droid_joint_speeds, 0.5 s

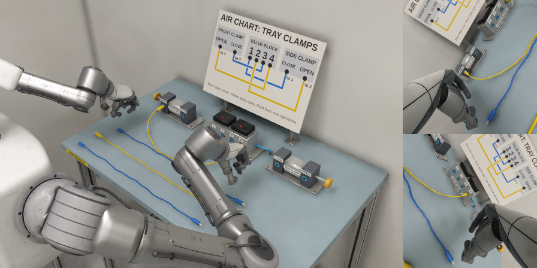R joints 42 40 -54 116 18 -90 46, 638 -171 75, 10 -31 -95, 96 27 1, 10, tips 17 32 122, 18 70 124, 7 47 80, -11 44 71. L joints 48 72 -69 118 30 -61 53, 637 351 75, 7 30 -95, -97 26 1, 10, tips 17 -32 122, 18 -69 124, 7 -47 80, -11 -44 72. Torso joints 767. Base. Camera -166 -793 1021, 57 55 -61, 67 -74 -3

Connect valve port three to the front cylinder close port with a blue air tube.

[-0.14, -0.08, -0.01, -0.03, -0.21, -0.26, 0.32, 0.90, 0.000, 0.000, 0.000, 0.000, 0.000, 0.000, 0.000, 0.000, 0.000, 0.000, 0.000, 0.000, -0.14, -0.12, 0.01, 0.03, -0.22, -0.39, 0.44, 0.91, 0.000, 0.000, 0.000, 0.000, 0.000, 0.000, 0.000, 0.000, 0.000, 0.000, 0.000, 0.000, 0.000, 0.000, 0.000, 0.000]
